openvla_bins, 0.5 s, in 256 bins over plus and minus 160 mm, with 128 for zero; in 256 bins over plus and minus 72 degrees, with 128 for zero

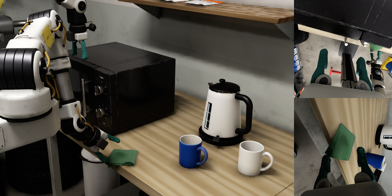R -133 182 1295, 53 51 68, 55 -81 18, 66. L -272 -176 1469, 0 93 36, 64 27 -71, 72. Camera 1552, 0 -93 -36

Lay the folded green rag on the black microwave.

115 156 128 137 132 117 235 128 128 128 128 128 128 255
